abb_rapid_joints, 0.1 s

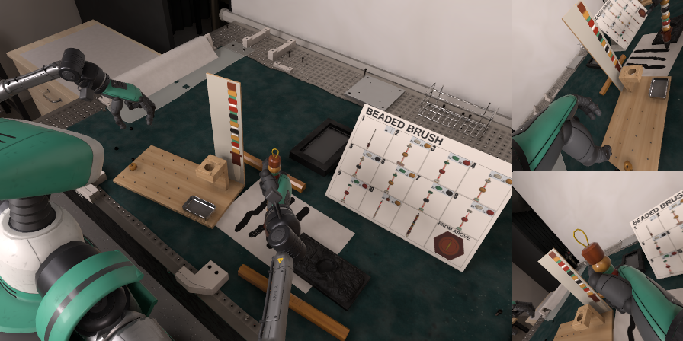R joints 106 93 -90 125 -31 23 -160, 496 -180 1053, 4 97 -25, 100 -2 6, 0, tips 52 84 80, 21 46 75, 6 39 65, -10 36 60, -28 89 109. L joints 129 79 -85 127 98 -77 24, 447 220 1034, 0 0 -100, -89 46 0, 56, tips 15 -11 124, 24 -82 125, 6 -82 125, -10 -40 66, -21 -39 59. Torso joints 158. Base. Camera 45 -598 1706, 52 47 -72, 66 -75 -1
T_ROB_R: MoveAbsJ [106.3,93.4,-89.5,124.6,-31.0,22.6,-160.3], vmax, fine, tool0;
T_ROB_R: g_MoveTo 0.0;
T_ROB_R: Set_thumb [52.4,84.3,79.8];
T_ROB_R: Set_index [21.1,46.4,75.4];
T_ROB_R: Set_middle [5.5,39.3,65.5];
T_ROB_R: Set_ring [-9.8,36.3,60.1];
T_ROB_R: Set_little [-27.7,88.8,108.8];
T_ROB_L: MoveAbsJ [128.7,79.3,-84.7,126.8,97.7,-76.6,23.6], vmax, fine, tool0;
T_ROB_L: g_MoveTo 55.8;
T_ROB_L: Set_thumb [14.8,-11.4,124.3];
T_ROB_L: Set_index [24.0,-82.4,125.3];
T_ROB_L: Set_middle [6.3,-81.9,125.1];
T_ROB_L: Set_ring [-9.7,-39.9,66.2];
T_ROB_L: Set_little [-21.4,-39.3,59.4];
Set_torso [157.8];
Set_base [0.0,0.0,0.0];

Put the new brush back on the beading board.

T_ROB_R: MoveAbsJ [106.3,96.1,-89.4,127.1,-29.8,23.7,-161.9], vmax, fine, tool0;
T_ROB_R: Set_thumb [50.5,86.3,78.2];
T_ROB_R: Set_index [20.7,46.0,74.8];
T_ROB_R: Set_middle [4.9,40.0,63.4];
T_ROB_R: Set_ring [-10.2,39.0,56.7];
T_ROB_R: Set_little [-27.3,88.9,108.9];
T_ROB_L: MoveAbsJ [128.7,79.4,-84.7,126.9,97.6,-76.6,23.6], vmax, fine, tool0;
T_ROB_L: g_MoveTo 55.5;
T_ROB_L: Set_thumb [14.5,-11.6,124.5];
T_ROB_L: Set_middle [6.7,-81.7,125.3];
T_ROB_L: Set_ring [-10.4,-40.3,65.6];
T_ROB_L: Set_little [-21.1,-39.5,59.5];
Set_base [-0.1,0.0,0.0];
